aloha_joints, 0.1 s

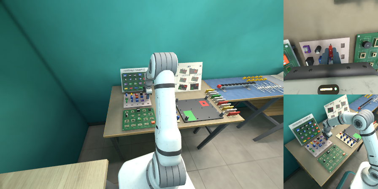R joints 12 35 97 0 47 88, 609 -113 857, 0 0 -100, -98 18 0, 11. Torso joints 431. Camera 4 126 1470, 71 -21 -67, -29 -96 0
[0.204, 0.619, 1.702, 0.006, 0.818, 1.543, 0.10, 0.431]

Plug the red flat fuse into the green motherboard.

[0.185, 0.545, 1.758, 0.006, 0.836, 1.563, 0.00, 0.431]
